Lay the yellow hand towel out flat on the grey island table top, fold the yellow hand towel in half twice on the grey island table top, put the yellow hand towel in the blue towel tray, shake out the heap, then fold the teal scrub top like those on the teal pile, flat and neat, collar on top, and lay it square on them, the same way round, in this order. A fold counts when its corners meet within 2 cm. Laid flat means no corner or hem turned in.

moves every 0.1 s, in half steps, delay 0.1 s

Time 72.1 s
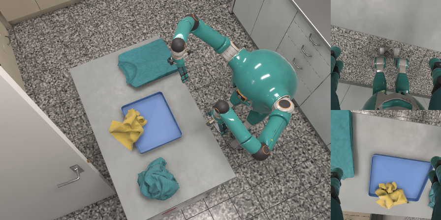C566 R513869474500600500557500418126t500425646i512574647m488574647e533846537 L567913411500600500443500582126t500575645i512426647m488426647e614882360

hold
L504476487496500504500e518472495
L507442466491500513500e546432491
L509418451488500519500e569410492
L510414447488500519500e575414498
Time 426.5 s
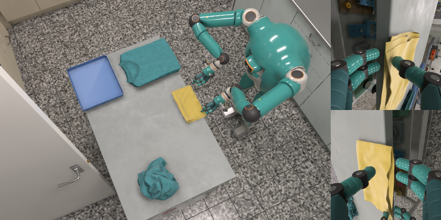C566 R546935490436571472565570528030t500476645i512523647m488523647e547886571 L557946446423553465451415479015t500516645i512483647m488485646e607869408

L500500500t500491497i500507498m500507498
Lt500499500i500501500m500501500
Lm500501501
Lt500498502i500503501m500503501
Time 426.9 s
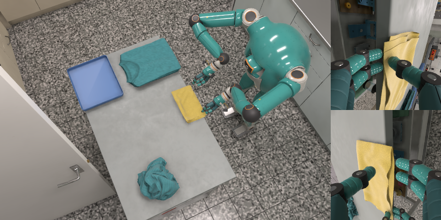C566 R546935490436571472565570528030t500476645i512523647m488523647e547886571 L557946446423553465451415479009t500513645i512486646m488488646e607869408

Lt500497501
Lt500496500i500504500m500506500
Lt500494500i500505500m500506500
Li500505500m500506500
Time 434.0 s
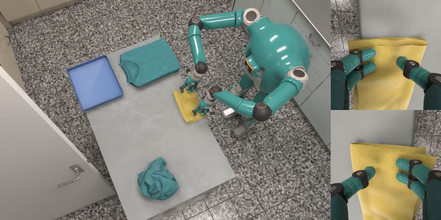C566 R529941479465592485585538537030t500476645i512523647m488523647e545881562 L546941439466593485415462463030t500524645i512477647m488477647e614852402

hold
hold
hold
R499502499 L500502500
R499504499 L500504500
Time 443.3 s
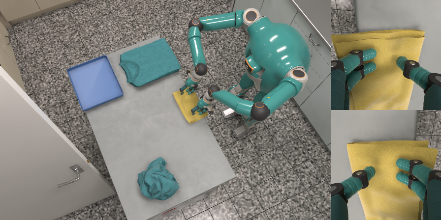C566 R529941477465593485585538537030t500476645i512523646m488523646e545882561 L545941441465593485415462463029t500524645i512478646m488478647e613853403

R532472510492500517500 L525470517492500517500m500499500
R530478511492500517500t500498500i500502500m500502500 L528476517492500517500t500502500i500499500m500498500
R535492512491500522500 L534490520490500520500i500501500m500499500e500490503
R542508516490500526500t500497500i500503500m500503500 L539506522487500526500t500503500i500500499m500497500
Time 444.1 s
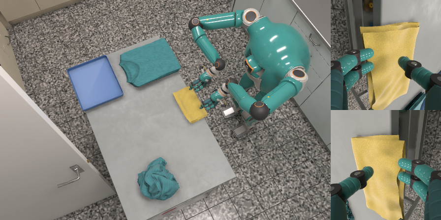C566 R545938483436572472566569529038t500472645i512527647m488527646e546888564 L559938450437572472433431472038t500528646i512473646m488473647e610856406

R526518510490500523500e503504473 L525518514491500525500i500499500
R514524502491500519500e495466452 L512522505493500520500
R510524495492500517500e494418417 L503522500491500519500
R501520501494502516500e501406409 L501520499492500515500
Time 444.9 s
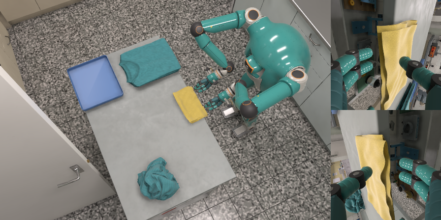C566 R549944485422552466548585521040t500471645i512528647m488528647e546874546 L564944453422553466451415479040t500529646i512472647m488472647e603868413

R493502496 L497502497
R474508490 L491510495
R458514484 L487518494
R452516484 L484520494
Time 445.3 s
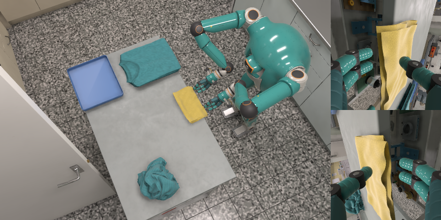C566 R545945483422553466548585521040t500471645i512528647m488528647e546874547 L562945452422553466451415479040t500529646i512472647m488472647e604869412

R458514486501498499500e499490504 L486518495
R477514493e501486493 L493510499
R496514499500500500500e503492484
R503512500e505494483
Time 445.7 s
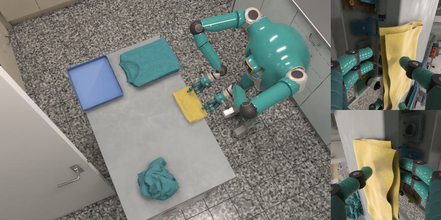C566 R539948481422553466549585522040t500471645i512528647m488528647e546872547 L560948451422553466451415480040t500529646i512472647m488472647e604870412

R503512500 L499500499
R509506502e501498490 L490502496
R513504506 L484502494
R516498506 L481498491
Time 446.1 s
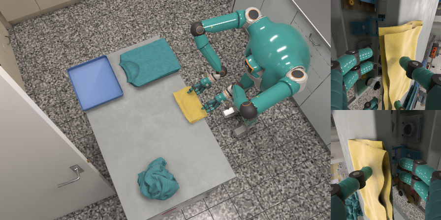C566 R540950481422553466548585522040t500471645i512528647m488528647e547872544 L559948451422553466451415479040t500529646i512472647m488472647e604870412

R513498506 L483498492
hold
L499500499
R500500500
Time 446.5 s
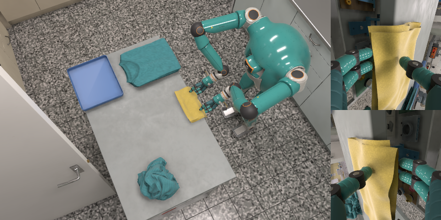C566 R542950482422553466549585522040t500471645i512528647m488528647e547872544 L556948449422553466451415480040t500529646i512472647m488472647e604869411

hold
hold
R500496497 L499500499
R498492496t500504500i500496500m500496500 L496500496t500496500i500504500m500504500
R498492496t500503500i500498500m500498500 Lt500497499i500503499m500503499
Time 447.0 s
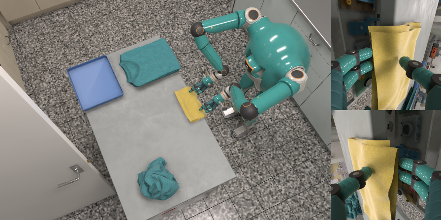C566 R542949482422553466548585522040t500471645i512528647m488528647e547872544 L556948449422553466451415479040t500529646i512472647m488472647e604869411

R499494499t500507498i500495499m500495499 Lt500497500i500503500m500504500
R499494499t500505500i500495500m500495500 L501498501t500495500i500505500m500506500
R499492499t500508500i500491500m500491500 Lt500492500i500508500m500505500e497492503
R500492500t500501500i500499500m500499500 L500498500t500495500i500505500m500506500
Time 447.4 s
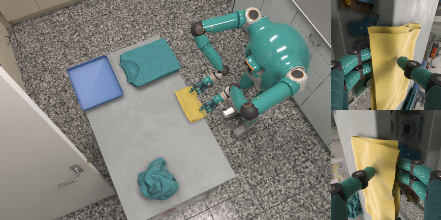C566 R542948481422553466549585522030t500477645i512524646m488524646e547871544 L556948449422553466451415480032t500525645i512476647m488477647e604869411

R500494500t500505499i500496499m500496499 L500498500t500495500i500505500m500506500
R500496500t500504500i500495500m500495500 Lt500500501i500501500m500501500
Rt500503500i500497500m500497500 Lt500496499i500503499m500503499
Rt500500501i500499501m500499501 Lt500493497i500506498m500505498
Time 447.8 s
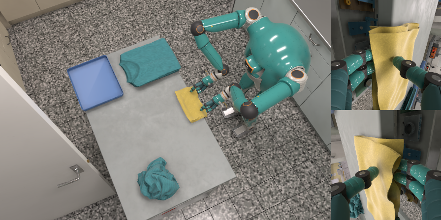C566 R542947481422553466549585522017t500483645i512517646m488517646e547870545 L556947449422553466451415479020t500519646i512482646m488482647e604868411

Rt500501500i500499500m500499500 Lt500491497i500507498m500507498
Rt500505499i500496499m500496499
Rt500510496i500492497m500492497 Lt500495499i500504499m500504499
Rt500509497 Lt500496499i500504499m500504499
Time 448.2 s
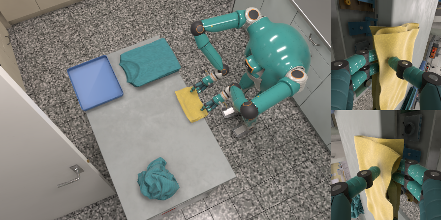C566 R542947481422553466548585522012t500485644i512515646m488515646e547870545 L556947449422553466451415479005t500511643i512488645m488488645e604868411

Ri500495499m500494499
Rt500503499 Lt500497499i500503500m500504499
Rt500503499i500497500m500496499 L500500500t500497499
Rt500504499 Li500502500
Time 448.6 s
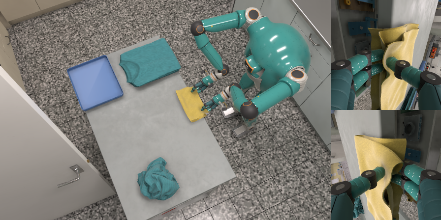C566 R542947481422553466548585522002t500491642i512510645m488511645e547870545 L556947449422553466451415480000t500508642i512491644m488491645e604868411

Ri500497499m500496498 Lt500497499i500503499
Rm500496499 Lm500503499
Ri500497499
Lt500496499
Rt500504499m500495498
Ri500497499 Lt500497499
R501498501t500501500i500499500m500498499 L501498501t500499500i500501500m500501500
R502498504t500494502i500505501m500504501 L504498504t500507502i500494501m500495501
R503496506t500488502i500510501m500509501 L504496504t500513503i500489502m500490502
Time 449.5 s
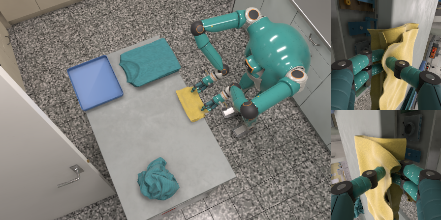C566 R542946481422553466548585522002t500492643i512510645m488511646e547870545 L556947449422553466451415480000t500508643i512491645m488490645e604868411

R506498505t500490502i500508501m500507501e500494497 L507498504t500510503i500492502m500492502
R513498506t500486501i500512501m500512500 L514496505t500513501i500487501m500488501
R523500507t500495500i500505500m500505500 L520496507t500505500i500495500m500495500
R526500510t500489500i500511500m500511500 L522498509t500511500i500489500m500489500
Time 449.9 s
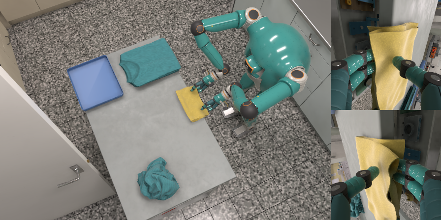C566 R544946483422553466549585522026t500478645i512521646m488521646e547870544 L558946450422553466451415479025t500522646i512479647m488479647e604868412

R526500510t500496500i500505500m500504500 L523500510t500503500i500497500m500497500
R525500509t500489500i500512500m500511500 L523498510t500510500i500490500m500490500
R520500507t500491500i500510500m500510500 L522498509t500510500i500490500m500490500e495502509
R512500505t500492500m500508500 L513500506
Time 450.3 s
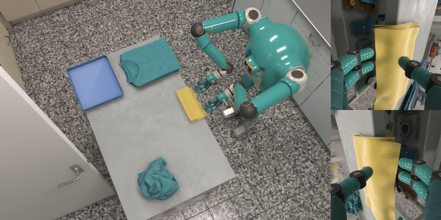C566 R549946485422553466549585522044t500469645i512530646m488530647e547872543 L563946452422553467451415479042t500530646i512471647m488471647e603870413

hold
R500500500
hold
hold
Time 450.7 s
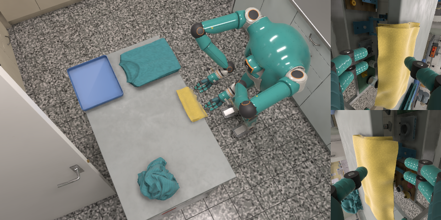C566 R550946485422553466549585522055t500463645i512536646m488535647e547872543 L564946453422553466451415479055t500537646i512465647m488465647e603870413

hold
hold
hold
hold
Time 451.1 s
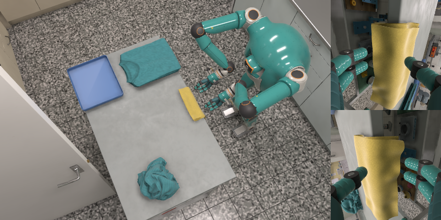C566 R550946485422553466549585522055t500463645i512536646m488535647e547872543 L564946453422553466451415479056t500537646i512465647m488464647e603870413

hold
hold
hold
hold
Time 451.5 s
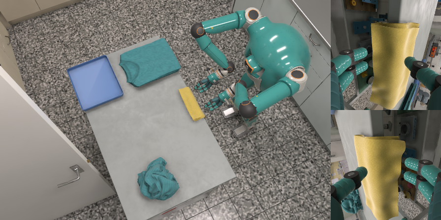C566 R550946485422553466548585522055t500463645i512536646m488535647e547872543 L564946453422553466451415479056t500537646i512465647m488464647e603870413

hold
hold
hold
hold
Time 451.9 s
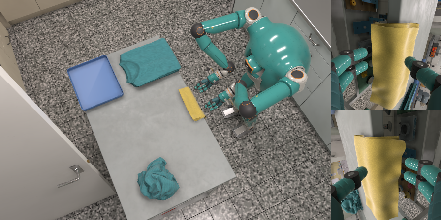C566 R550946485422553466549585522055t500463645i512536646m488535647e547872543 L564946453422553466451415479056t500537646i512465647m488464647e603870413

hold
hold
hold
hold
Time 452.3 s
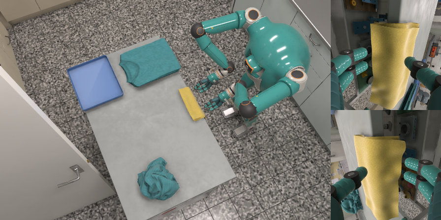C566 R550946485422553466549585522055t500463645i512536646m488535647e547872543 L564946453422553466451415479056t500537646i512465647m488464647e603870413

R491480498506500487500t500502500i500498500m500498500e497456519 L490480493508498485500t500498500i500502500m500502500
R481458494513500471500 L481458488513498471500t500497500
R478444491514500467500t500506500i500496500m500496500 L478444488514498467500t500494499i500505499m500505499
R478452491515500465500i500495500m500495500 L480454490515498465500t500495500i500505500m500505500
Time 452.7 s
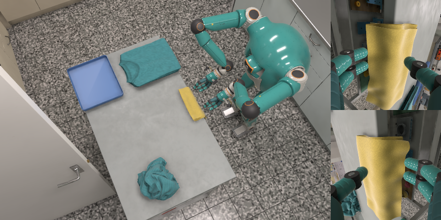C566 R548940485430565470559576526053t500465645i512535646m488534647e547859550 L562940451430565469441424474052t500535646i512466647m488466647e608858407

R461464484514500467500t500505500i500495500m500495500 L462466482515500468500t500495500i500505500m500505500e534440474
R445480474511500470500t500503500i500495500m500496500e507456525 L442482475514500470500t500498500i500501500m500501500
R435488473511500470500t500504500i500498500 L433490469513500471500t500494499i500504500m500504500
R434484475511500473500t500501500i500498500 L433486469514500472500t500498500i500501500m500501500
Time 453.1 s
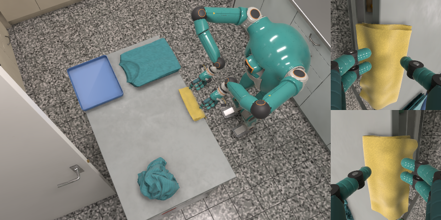C566 R539934481447582477575558533042t500470645i512529646m488529647e548849556 L553935447448582476425443467043t500530645i512470646m488470647e614848404

R437492478513500471500 L438494468513500471500t500495499i500504499m500504499
R438492476511500473500 L442494469510500474500t500502500i500500501m500501500
R461508484506498484500 L464510483508502483500
R486532495503498494500 L488530495i500499501m500499501
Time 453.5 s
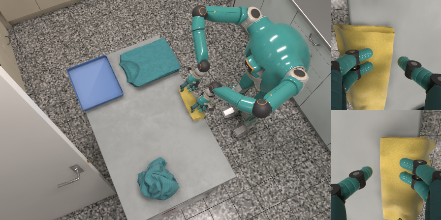C566 R526932476464592485585539537040t500471645i512528646m488528647e548850553 L540933441465592484416461462037t500527645i512473646m488473646e612850405

R500540500 L499540499500500500500
R501536499 L499536499
R501522499 L499522499
R500508500
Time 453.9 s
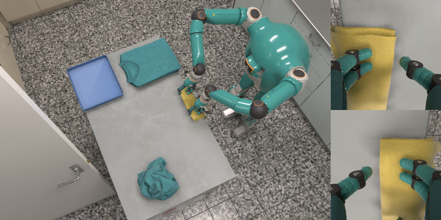C566 R526940475466593485585537538040t500471645i512528646m488528647e547855552 L540941441466593485415463462040t500529645i512472647m488472647e610854405

Li500499500
hold
hold
R491502498e501496496 L493502496m500499499
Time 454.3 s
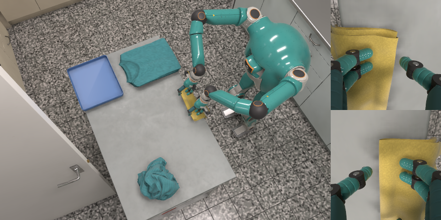C566 R526940475465593485585538538040t500471645i512528646m488528647e547855552 L540941440466593485415463462039t500529645i512473646m488472647e610854405

R486502495 L487502494i500498500
R483500492 L485502492
R481500491 L485502492
R483502492 L485502492e495500506
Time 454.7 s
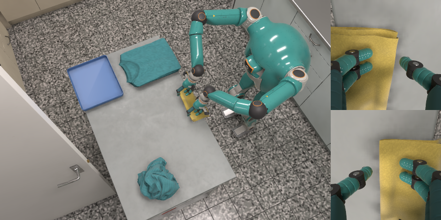C566 R523941474465593485585538538040t500471645i512528646m488528647e547855550 L537941439466593485415463462040t500529645i512472646m488472646e610855406

R483504492500502500500 L485502492m500500501
R483502492 L483504492i500498501
R481502491 L483504492
R481504491 L483504492
